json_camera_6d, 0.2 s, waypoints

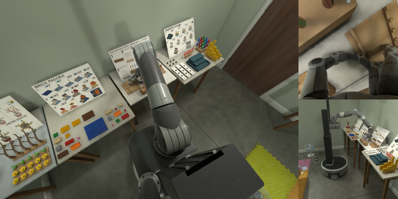R -86 -167 1145, -12 63 77, -99 -7 -10, 0, tips 0 -13 158, 30 106 170, 0 8 161, -30 112 168. Base. Head -25 60. Camera 1693, 0 -50 -87
{"arm": {"position": [-0.086, -0.167, 1.145], "rotation": [0.006, 0.776, -0.630, -0.993, -0.071, -0.098], "gripper": 0.000, "thumb": [0.000, -0.013, 0.158], "index": [0.030, 0.106, 0.170], "middle": [0.000, 0.008, 0.161], "ring": [-0.030, 0.112, 0.168]}, "base": [0.000, 0.000, 0.000], "head": [-0.436, 1.046]}

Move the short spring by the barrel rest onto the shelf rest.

{"arm": {"position": [-0.085, -0.167, 1.143], "rotation": [0.003, 0.773, -0.634, -0.994, -0.067, -0.086], "gripper": 0.000, "thumb": [0.000, -0.009, 0.157], "index": [0.030, 0.100, 0.173], "middle": [0.000, 0.002, 0.157], "ring": [-0.030, 0.111, 0.168]}, "base": [0.000, 0.000, 0.000], "head": [-0.437, 1.046]}
